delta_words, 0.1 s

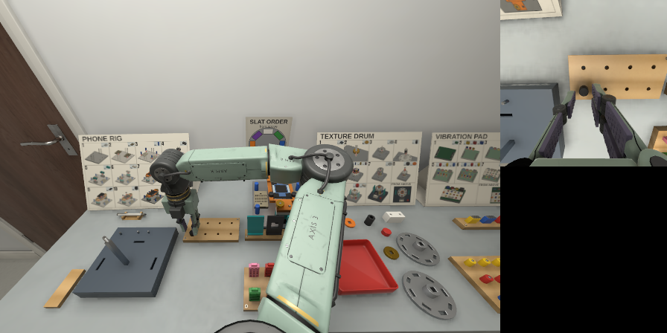R -199 497 346, 0 100 0, 100 0 -1, 28. Base. Head 0 36. Camera 558, 0 59 81, 100 0 0

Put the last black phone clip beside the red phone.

R down 18 tipaway 0 B500500500 E500500
